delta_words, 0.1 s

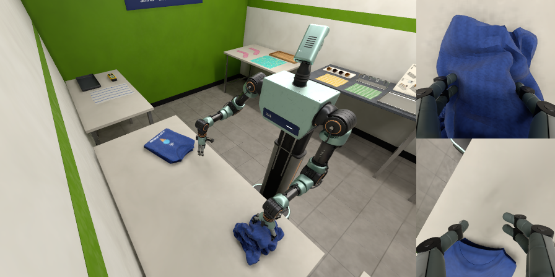R -44 993 982, -1 100 0, -24 0 -97, 60, tips 0 -39 146, 12 38 147, -12 38 147. L 294 1059 441, 0 100 0, 59 0 -81, 100, tips 0 59 146, 12 -58 147, -12 -58 147. Base. Camera 1895, 0 67 75, 100 0 0

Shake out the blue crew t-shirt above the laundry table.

R close 1t500501500i500500500m500500500 L down 7 open 1t500500500i500500500m500499500 B500500500
